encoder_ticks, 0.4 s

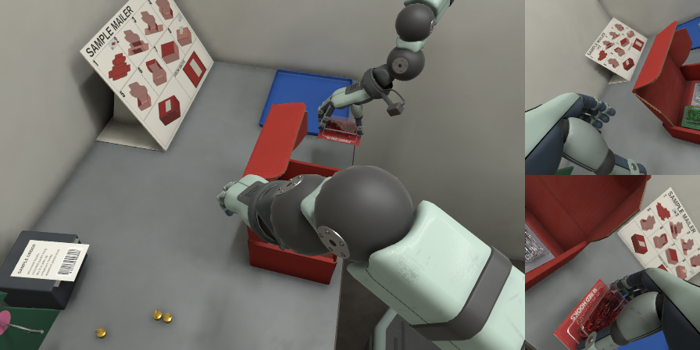R joints 100 48 57 120 49 41 -25, 476 -207 887, 0 0 -100, 100 -5 0, 73, tips 13 -5 105, 17 83 106, 3 79 106, -11 79 103. L joints 81 51 119 85 70 -4 -92, 571 209 1053, -4 -19 -98, -79 60 -9, 70, tips 12 2 105, 18 -80 105, 3 -81 105, -11 -81 102. Torso joints 779. Base. Camera 508 538 1504, 13 -67 -73, -98 -21 2
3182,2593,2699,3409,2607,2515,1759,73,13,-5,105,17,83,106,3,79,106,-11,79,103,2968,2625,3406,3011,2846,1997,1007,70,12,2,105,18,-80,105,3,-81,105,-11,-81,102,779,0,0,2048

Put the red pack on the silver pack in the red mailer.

3168,2435,2737,3377,2716,2516,1937,58,12,8,107,18,78,107,3,73,105,-11,76,103,2976,2624,3408,3010,2853,1995,1010,70,12,2,105,18,-80,105,3,-81,105,-11,-81,102,774,0,0,2048
